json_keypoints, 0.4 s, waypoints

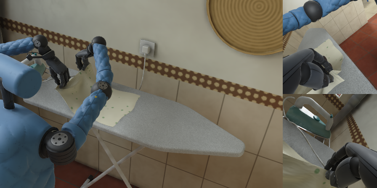R 703 30 984, 9 3 -100, 24 97 5, 0, tips 17 46 120, 25 61 126, 6 62 126, -13 53 121. L 511 50 983, -1 0 -100, 1 100 0, 0, tips 16 -51 121, 25 -66 123, 6 -62 126, -14 -59 121. Camera -645 -861 1930, 77 31 -56, 42 -91 7
{"right": {"points": [692.2, 26.4, 1103.2, 700.5, 20.3, 983.2, 705.3, 39.6, 984.2], "thumb": [16.6, 45.9, 119.9], "index": [24.7, 60.7, 125.6], "middle": [5.6, 62.0, 125.9], "ring": [-13.1, 53.1, 121.0]}, "left": {"points": [512.1, 50.5, 1102.6, 511.6, 60.4, 982.6, 511.4, 40.4, 982.6], "thumb": [16.3, -51.1, 121.0], "index": [25.2, -65.6, 123.1], "middle": [5.6, -62.0, 125.9], "ring": [-13.7, -59.4, 121.4]}}

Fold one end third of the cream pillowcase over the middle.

{"right": {"points": [693.5, 16.5, 1095.6, 699.6, 9.5, 975.5, 704.5, 28.9, 976.3], "thumb": [23.7, 80.0, 97.6], "index": [21.7, 30.0, 110.4], "middle": [5.6, 43.0, 116.9], "ring": [-13.1, 51.1, 121.0]}, "left": {"points": [511.9, 38.3, 1095.3, 511.3, 48.3, 975.3, 511.1, 28.3, 975.3], "thumb": [24.8, -88.0, 94.4], "index": [24.1, -45.8, 115.7], "middle": [5.6, -42.6, 117.3], "ring": [-13.8, -59.3, 121.4]}}
